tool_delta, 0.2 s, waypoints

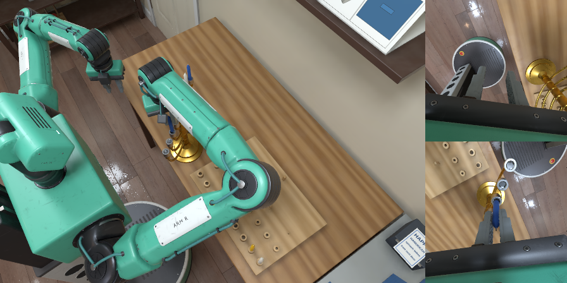R -160 808 518, 0 100 -1, -96 0 -29, 11. L -374 864 689, 0 100 0, 100 0 4, 34. Base. Camera 1146, -3 88 48, 100 3 0

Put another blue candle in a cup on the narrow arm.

R500500514500500500489 L500500500500500500500 B500500500
